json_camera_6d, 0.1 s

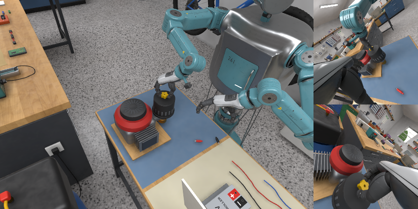R 36 -46 928, -4 69 72, -95 -26 20, 26, tips 16 26 124, 21 66 126, 4 67 125. L 233 43 791, -14 66 74, 94 33 -12, 96, tips 15 21 118, 21 -115 119, 4 -116 120. Base. Camera 846, 4 -69 -72
{"right": {"position": [0.036, -0.046, 0.928], "rotation": [-0.319, 0.678, -0.662, -0.947, -0.255, 0.195], "gripper": 0.026, "thumb": [0.016, 0.026, 0.124], "index": [0.021, 0.066, 0.126], "middle": [0.004, 0.067, 0.125]}, "left": {"position": [0.233, 0.043, 0.791], "rotation": [0.319, -0.678, 0.663, 0.938, 0.328, -0.116], "gripper": 0.096, "thumb": [0.015, 0.021, 0.118], "index": [0.021, -0.115, 0.119], "middle": [0.004, -0.116, 0.120]}, "base": [0.000, 0.000, 0.000]}

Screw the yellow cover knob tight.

{"right": {"position": [0.037, -0.048, 0.929], "rotation": [-0.744, 0.467, -0.477, -0.667, -0.560, 0.492], "gripper": 0.012, "thumb": [0.016, 0.027, 0.124], "index": [0.021, 0.065, 0.126], "middle": [0.004, 0.066, 0.125]}, "left": {"position": [0.233, 0.043, 0.791], "rotation": [0.320, -0.677, 0.663, 0.937, 0.330, -0.115], "gripper": 0.096, "thumb": [0.015, 0.020, 0.118], "index": [0.021, -0.115, 0.118], "middle": [0.004, -0.116, 0.120]}, "base": [0.000, 0.000, 0.000]}
